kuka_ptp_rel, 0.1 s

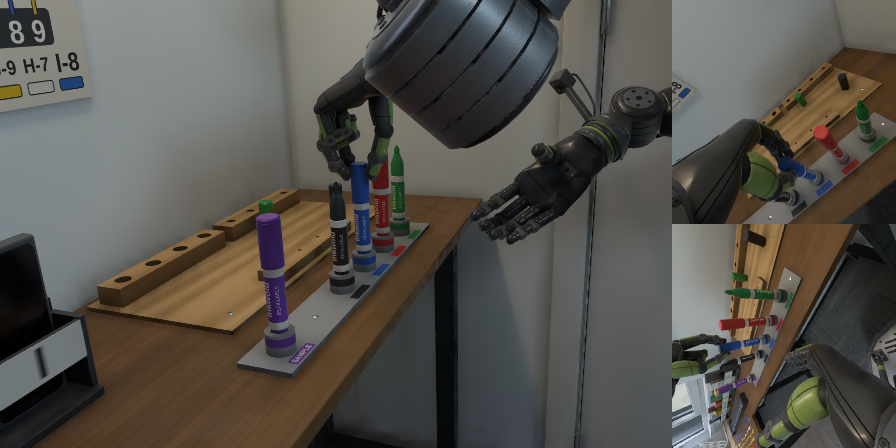R joints -22 11 -36 111 49 -38 77, 232 114 843, -6 100 8, 61 10 -79, 96, tips 15 -12 123, 21 106 124, 4 106 125, -13 107 122, -28 104 102. L joints 2 50 -31 136 10 -85 64, 359 243 877, 2 -1 -100, -97 -23 -1, 14, tips 15 -32 124, 24 -61 125, 7 -61 125, -10 -42 56, -22 -42 51. Torso joints 477. Camera -161 775 1045, 70 -65 -30, -70 -71 -6

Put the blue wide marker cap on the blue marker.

L: GRIP(0.0)
L: SET_thumb({thumb_x -2.2, thumb_y 14.2, thumb_z 5.1})
L: SET_index({index_x 1.6, index_y -7.4, index_z 2.8})
L: SET_middle({middle_x 0.4, middle_y -6.5, middle_z 2.9})
